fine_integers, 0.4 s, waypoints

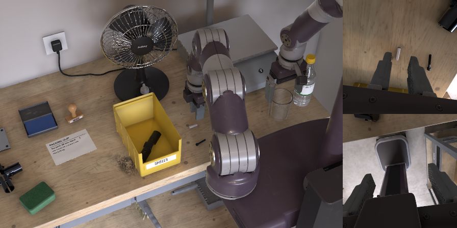R 311 -132 268, 0 0 -100, 0 -100 0, 94. L 512 59 70, -1 0 -100, -100 -1 1, 30. Camera -643 653 1469, 62 -27 -73, -41 -91 -2
31090,-13219,26805,-31371,-5,-69,9400,51176,5905,6992,22295,-22065,-185,2974

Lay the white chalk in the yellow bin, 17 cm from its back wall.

31111,-13202,26794,-31382,-5,-64,9400,51318,7530,1337,22196,-22170,-121,2774
